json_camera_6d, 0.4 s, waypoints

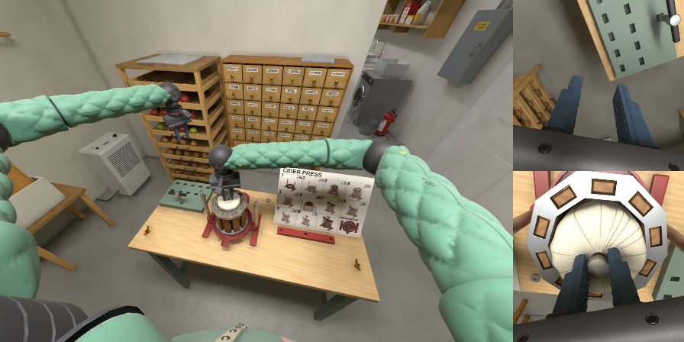R -119 109 720, 0 74 67, -99 10 -11, 20. L -363 -167 851, 0 74 67, -71 47 -52, 32. Camera 802, 0 -74 -67
{"right": {"position": [-0.119, 0.109, 0.720], "rotation": [0.149, 0.662, -0.735, -0.989, 0.097, -0.112], "gripper": 0.020}, "left": {"position": [-0.363, -0.167, 0.851], "rotation": [0.700, 0.481, -0.528, -0.714, 0.470, -0.519], "gripper": 0.032}}

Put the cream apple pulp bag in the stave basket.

{"right": {"position": [-0.119, 0.139, 0.746], "rotation": [0.157, 0.667, -0.728, -0.988, 0.100, -0.121], "gripper": 0.000}, "left": {"position": [-0.363, -0.167, 0.851], "rotation": [0.700, 0.482, -0.527, -0.714, 0.470, -0.519], "gripper": 0.032}}
